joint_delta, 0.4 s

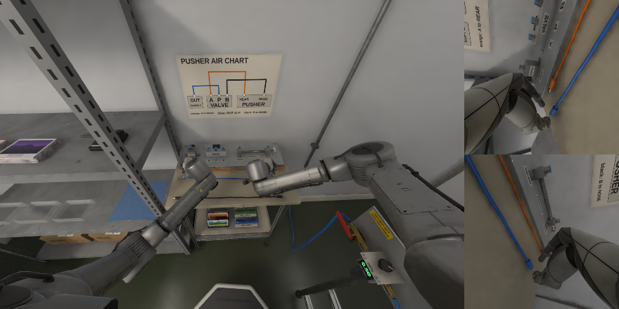R joints 69 35 -104 99 26 -93 82, 647 -186 38, 2 -65 -76, 100 4 0, 12, tips 15 29 133, 17 67 134, 7 47 78, -11 43 70. L joints 21 15 -31 93 -27 -91 22, 630 287 38, -5 64 -77, -100 -7 1, 13, tips 15 -29 133, 17 -68 134, 7 -47 78, -11 -43 70. Torso joints 821. Base. Head 3 44. Camera 138 5 673, 71 4 -70, 5 -100 0

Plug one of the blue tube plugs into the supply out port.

R497496499494496504501506t499498501i499507502m500500503r500500502 L498502501496501507503505t500502501i499493502m500500502r500500502 B500500500
